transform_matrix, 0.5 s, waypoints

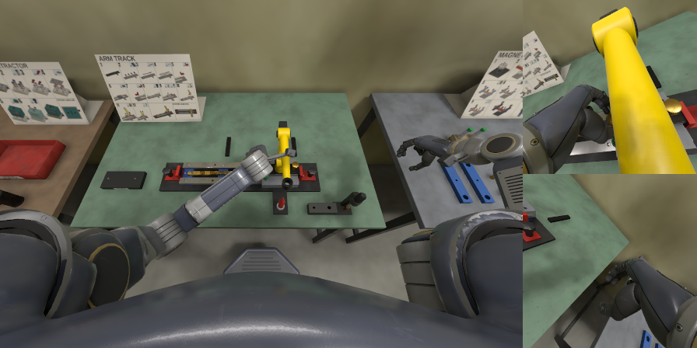R 441 -511 193, 0 0 -100, 97 26 0, 43, tips 15 18 124, 24 76 125, 6 75 125, -10 41 66, -21 39 60. L 475 -20 115, 6 -21 -98, -97 -25 0, 29, tips 15 -24 125, 24 -68 125, 6 -69 125, -10 -40 66, -22 -39 59. Base. Head 0 62. Camera 97 -3 745, 47 0 -88, 0 -100 0
right matrix: -0.260 0.966 0.000 0.441 0.966 0.260 0.004 -0.511 0.003 0.001 -1.000 0.193; gripper: 0.043; thumb: 0.015 0.018 0.124; index: 0.024 0.076 0.125; middle: 0.006 0.075 0.125; ring: -0.010 0.041 0.066; little: -0.021 0.039 0.060
left matrix: 0.241 -0.969 0.057 0.475 -0.945 -0.247 -0.215 -0.020 0.222 -0.002 -0.975 0.115; gripper: 0.029; thumb: 0.015 -0.024 0.125; index: 0.024 -0.068 0.125; middle: 0.006 -0.069 0.125; ring: -0.010 -0.040 0.066; little: -0.022 -0.039 0.059
base: 0.000 0.000 0.000
head: 0.000 1.083

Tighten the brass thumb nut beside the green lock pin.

right matrix: -0.260 0.966 0.000 0.441 0.966 0.260 0.003 -0.510 0.003 0.001 -1.000 0.192; index: 0.024 0.075 0.125; middle: 0.006 0.076 0.125; little: -0.021 0.039 0.059
left matrix: 0.236 -0.970 0.058 0.474 -0.946 -0.243 -0.216 -0.020 0.224 -0.004 -0.975 0.116; gripper: 0.019; thumb: 0.015 -0.028 0.125; index: 0.024 -0.063 0.125; middle: 0.006 -0.064 0.125; little: -0.021 -0.039 0.059
base: 0.000 0.000 0.001
head: 0.012 1.070
